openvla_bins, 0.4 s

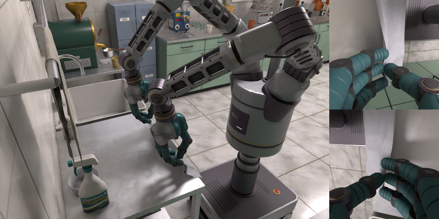R -99 37 1337, 22 77 60, -88 43 -23, 0, tips 0 -14 231, 37 5 233, 0 11 236, -37 0 233. L 54 207 1052, 22 78 59, 88 -42 23, 0, tips 0 14 231, 37 -3 233, 0 -12 236, -37 -2 233. Camera 1695, 0 -86 -52

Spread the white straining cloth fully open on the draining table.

81 157 121 135 136 114 0 128 128 128 128 128 128 128 128 128 128 128 128 81 158 121 136 136 114 0 128 128 128 128 128 128 128 128 128 128 128 128
